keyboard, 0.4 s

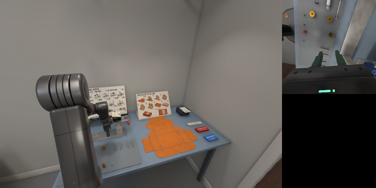R -256 556 537, 0 100 0, -53 0 85, 42. Camera 707, 0 40 92, 100 0 0

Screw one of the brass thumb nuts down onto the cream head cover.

> a36 f72 s16 q9
